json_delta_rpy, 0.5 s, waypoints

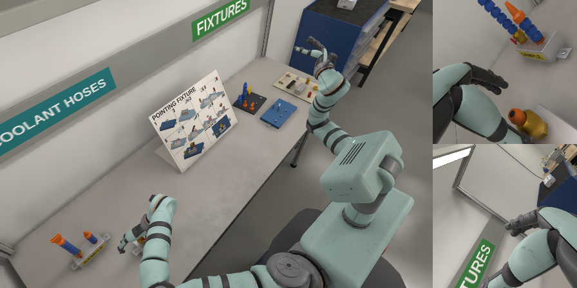R 502 -330 516, 98 8 17, 10 -99 -8, 81, tips 13 -10 103, 18 89 104, 3 90 105. L 504 465 76, 3 19 -98, -16 -97 -20, 79, tips 13 9 104, 19 -82 106, 5 -83 106. Base. Camera 105 452 982, 46 -43 -78, -68 -73 0

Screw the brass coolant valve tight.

{"right": {"position": {"x": 0.1, "y": 0.7, "z": 0.1}}, "left": {"position": {"x": 1.3, "y": -20.2, "z": -6.1}, "rotation": {"roll": -7.6, "pitch": 1.2, "yaw": 0.0}, "grip": 0.75, "thumb": {"thumb_x": -0.5, "thumb_y": -7.7, "thumb_z": 0.8}, "index": {"index_x": 0.5, "index_y": 10.5, "index_z": -0.2}, "middle": {"middle_x": 0.0, "middle_y": 12.6, "middle_z": -0.2}}, "base": {"forward": -0.2, "left": 0.3, "turn_left": 0.0}}
